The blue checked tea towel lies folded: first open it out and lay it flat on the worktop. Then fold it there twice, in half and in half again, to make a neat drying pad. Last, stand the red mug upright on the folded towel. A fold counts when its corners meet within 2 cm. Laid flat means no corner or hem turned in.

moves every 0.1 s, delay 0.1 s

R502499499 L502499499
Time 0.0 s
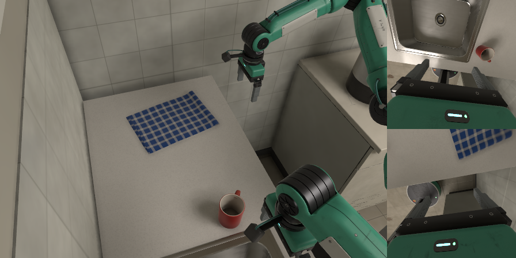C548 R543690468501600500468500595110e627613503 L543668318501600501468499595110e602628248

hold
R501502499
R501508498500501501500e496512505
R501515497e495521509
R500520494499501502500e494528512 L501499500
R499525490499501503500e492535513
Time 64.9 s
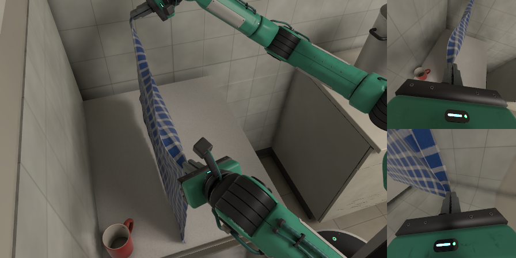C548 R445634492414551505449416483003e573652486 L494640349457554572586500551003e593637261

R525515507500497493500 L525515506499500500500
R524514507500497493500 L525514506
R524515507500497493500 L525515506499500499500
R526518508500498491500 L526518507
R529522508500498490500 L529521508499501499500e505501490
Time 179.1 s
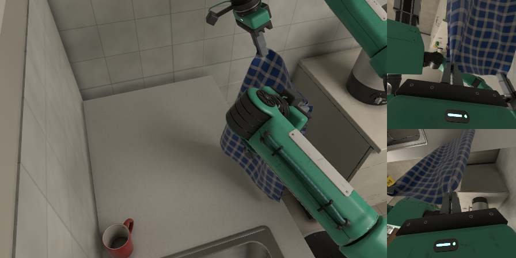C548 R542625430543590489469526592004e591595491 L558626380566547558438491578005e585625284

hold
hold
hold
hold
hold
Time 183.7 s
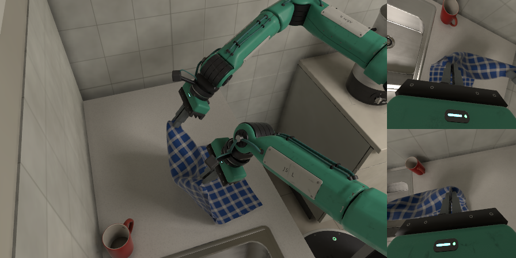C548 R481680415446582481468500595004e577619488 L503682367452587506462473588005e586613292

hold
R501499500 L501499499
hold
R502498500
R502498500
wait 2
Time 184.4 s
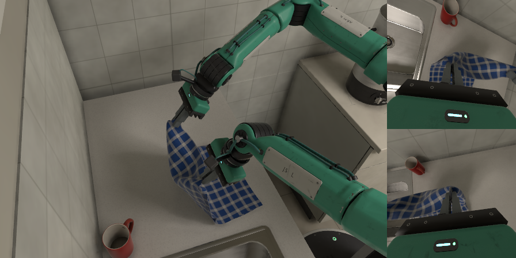C548 R481680415446582481468500595004e577619489 L503682367452587506462473588005e586613292

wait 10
R506495500501500498500 L505495500502499497500
R511490502501500495500 L508491501504496494500
R516485503501500492500 L512486501506494490500
R519483504501500489500 L514483502507493487500
R521482504501499488500 L515482502508492485500
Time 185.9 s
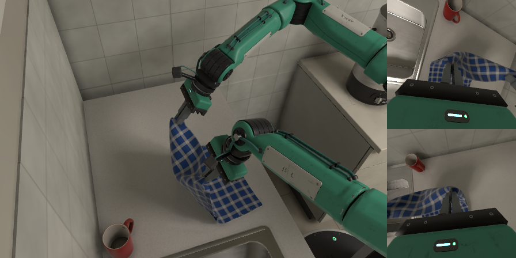C548 R484677416451585482468502595004e578618489 L505679367459591508456472585005e586613292

R521481504501499487500 L515483502508492485500
R521482504501499487500 L515483502509491485500
R521481503501499487500 L515482502509491485500e499502504
R522482504501499487500 L516482502508492485500
R522481504501500488500 L516482502508492485500
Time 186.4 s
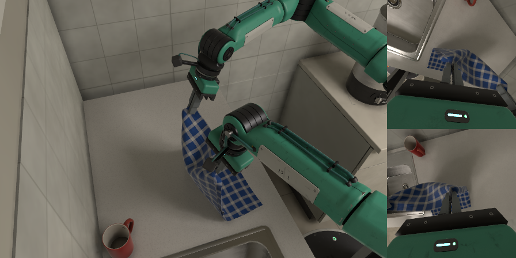C548 R495668418474595482467509594004e579615490 L512669369485597520435475571005e586613291

R522481504501499488500e499489496 L516482502509491485500
R521481504501499488500e498489495 L516482502509491485500
R522481504502499488500 L517482501510491487500
R523482504502499488500 L518482502511490488500
R523482504501499489500 L519481503512489490500
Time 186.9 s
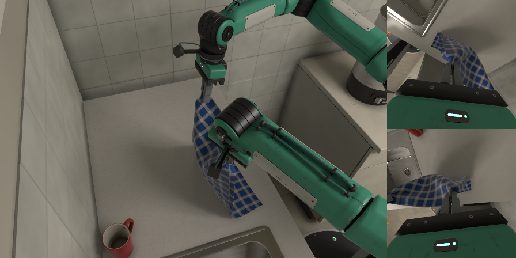C548 R505659421493598484468513594004e580612489 L519661370504594533421483558005e586615289

R524482504501498490500 L520481504512489491500
R524482505501498490500 L521481504513489491500e503505476
R524481505501498490500 L520481503513489491500e503505477
R523482504501499489500 L520482503513489491500e504506476
R523482504501499489500 L520482503513488491500
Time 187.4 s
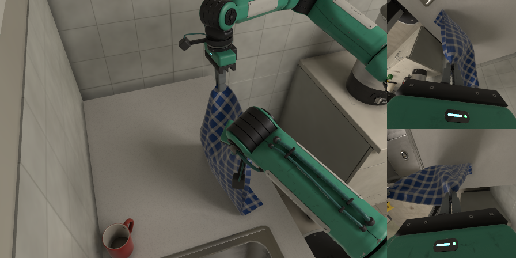C548 R516650424512598485468518593004e581610490 L528652372510583555408486538005e588617276

R523482504501498490500 L520481504513488492500
R524482504500498491500 L520480504513489493500
R525481504500499492500 L521480504514489494500
R526480505501499493500 L522479504514488495500
R526480504501498493500 L522479504514488496500
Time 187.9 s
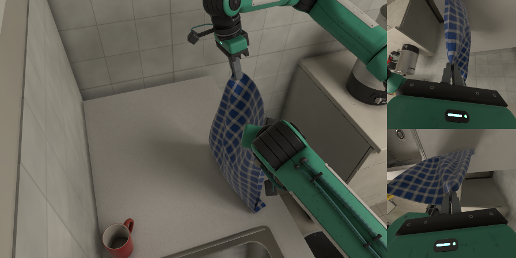C548 R528641426529595487469522592004e583609491 L538642374507566575401493515005e591620261

R526480504500498494500e506494502 L522478503515487497500
R525481504500499494500e509487502 L522478503515487498500
R525480504500499494500e513480502 L522478503514488498500
R522483504501499495500e512478500 L519481503512490498500
R516487503500499497500e510481499 L514487502509493499500
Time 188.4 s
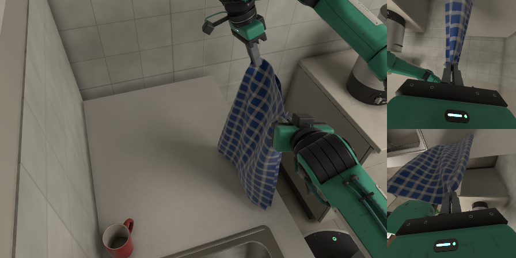C548 R541630429540591489469525592004e589602493 L550630377490543590401498490005e599620246

R509493501500500498500e505488498 L508492501505496499500
hold
hold
hold
hold
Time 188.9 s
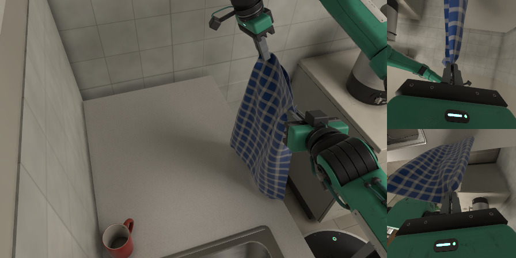C548 R544628430543590489469525592004e591599493 L552627377486538592401500485005e600619245

R503498499
hold
hold
hold
hold
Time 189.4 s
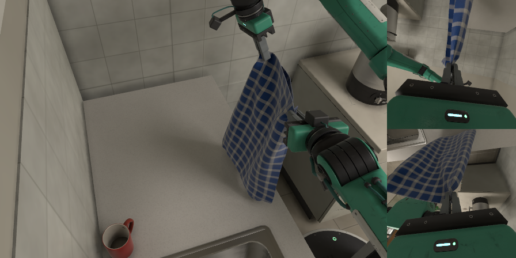C548 R544628430543590489469525592004e591599493 L552627377486538592401500485005e600619245

hold
hold
hold
hold
hold
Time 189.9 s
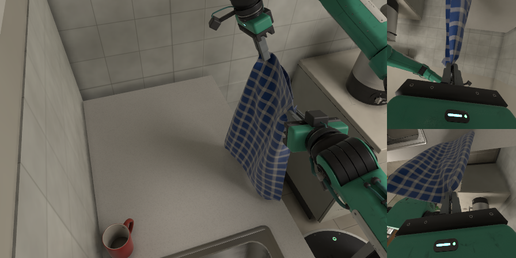C548 R544628430543590489469525592004e591599493 L552627377486538592401500485005e600619245

hold
hold
hold
hold
hold
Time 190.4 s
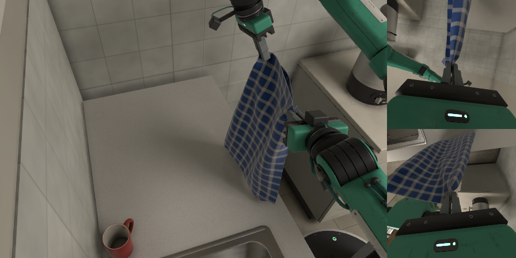C548 R544628430543590489469525592004e591599493 L552627377486538592401500485005e600619245

hold
hold
hold
hold
hold
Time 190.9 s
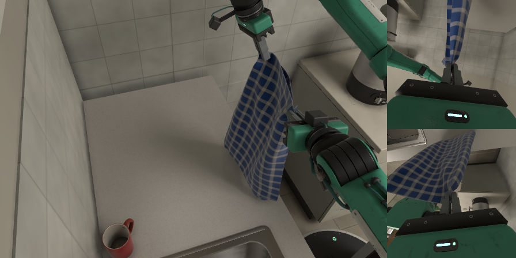C548 R544628430543590489469525592004e591599493 L552627377486538592401500485005e600619245

hold
hold
hold
hold
hold
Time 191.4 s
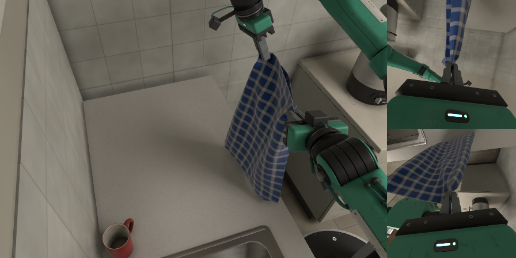C548 R544628430543590489469525592004e591599493 L552627377486538592401500485005e600619245

hold
hold
hold
hold
hold
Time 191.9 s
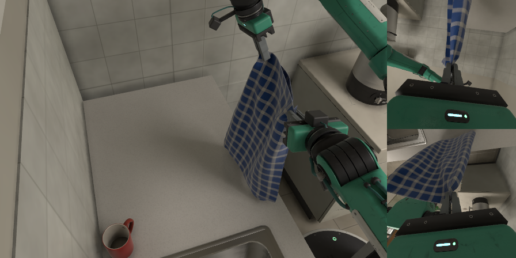C548 R544628430543590489469525592004e591599493 L552627377486538592401500485005e600619245

hold
hold
hold
hold
hold
